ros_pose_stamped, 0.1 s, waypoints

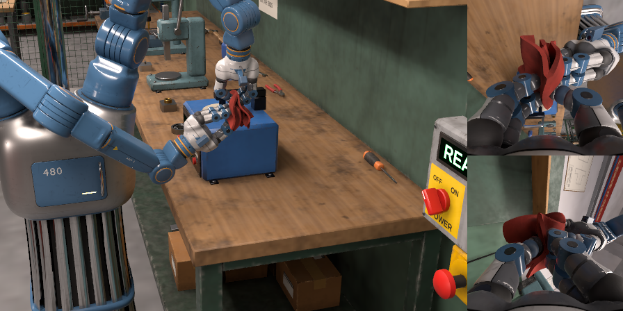R 233 404 1138, 0 82 57, 0 -57 82, 0, tips 0 -14 117, 14 9 120, -16 8 119. L 237 430 1189, -26 1 -97, -4 -100 0, 6, tips 0 15 113, 16 -14 114, -15 -13 115. Camera 1710 8 1682, -88 25 -40, 27 96 0
right_pose: {position: {x: 0.2333, y: 0.4037, z: 1.1377}, orientation: {x: 0.001, y: 0.463, z: 0.886, w: 0.001}}
right_gripper: {position: 0.0000}
right_thumb: {thumb_x: 0.0000, thumb_y: -0.0139, thumb_z: 0.1173}
right_index: {index_x: 0.0143, index_y: 0.0086, index_z: 0.1199}
right_middle: {middle_x: -0.0157, middle_y: 0.0078, middle_z: 0.1194}
left_pose: {position: {x: 0.2370, y: 0.4297, z: 1.1895}, orientation: {x: -0.991, y: 0.022, z: 0.132, w: 0.003}}
left_gripper: {position: 0.0063}
left_thumb: {thumb_x: 0.0000, thumb_y: 0.0150, thumb_z: 0.1126}
left_index: {index_x: 0.0158, index_y: -0.0144, index_z: 0.1144}
left_middle: {middle_x: -0.0150, middle_y: -0.0133, middle_z: 0.1146}

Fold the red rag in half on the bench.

right_pose: {position: {x: 0.2341, y: 0.4012, z: 1.1388}, orientation: {x: 0.001, y: 0.463, z: 0.886, w: -0.002}}
right_thumb: {thumb_x: 0.0000, thumb_y: 0.0016, thumb_z: 0.1075}
right_index: {index_x: 0.0149, index_y: -0.0019, index_z: 0.1145}
right_middle: {middle_x: -0.0155, middle_y: -0.0013, middle_z: 0.1143}
left_pose: {position: {x: 0.2368, y: 0.4296, z: 1.1889}, orientation: {x: -0.990, y: 0.022, z: 0.136, w: 0.002}}
left_gripper: {position: 0.0000}
left_thumb: {thumb_x: 0.0000, thumb_y: 0.0113, thumb_z: 0.1111}
left_index: {index_x: 0.0154, index_y: -0.0130, index_z: 0.1141}
left_middle: {middle_x: -0.0150, middle_y: -0.0101, middle_z: 0.1129}
